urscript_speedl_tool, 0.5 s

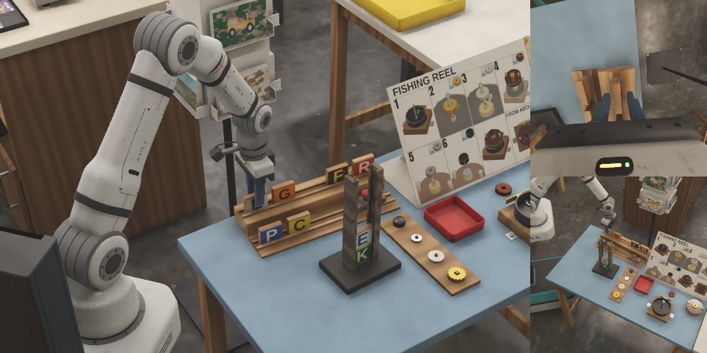R -66 1308 1565, 0 100 -1, -44 1 90, 30. Base. Camera 2177, -2 63 78, 100 3 0

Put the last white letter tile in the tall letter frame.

speedl(in_tool([0.000, 0.000, 0.003, -0.01, -0.01, 0.00]), a=5)
rq_move(255)
set_base([0.000, 0.000, 0.000])
